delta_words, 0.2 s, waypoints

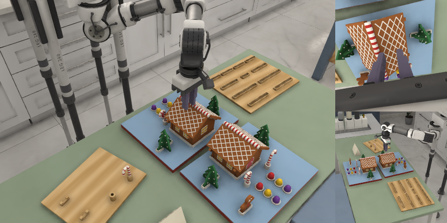R 66 615 694, 0 100 0, -72 0 -69, 22. Base. Camera 781, 0 68 73, 100 0 0

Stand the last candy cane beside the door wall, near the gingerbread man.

R left 87 down 13 near 85 tipaway 1 ccw 5 B500500500
